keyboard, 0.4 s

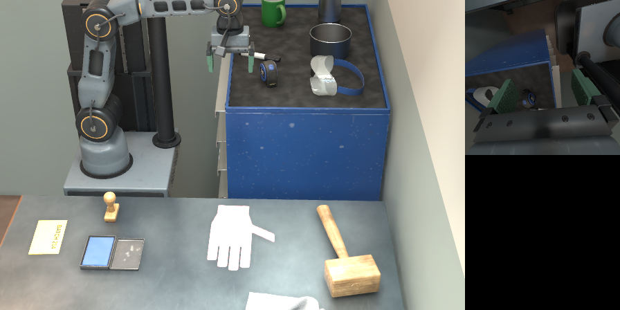R -23 974 1715, 0 100 0, -100 0 5, 94. Camera 2098, -1 59 80, 100 2 0

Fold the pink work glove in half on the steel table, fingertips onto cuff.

> f3 s48 q8 x47
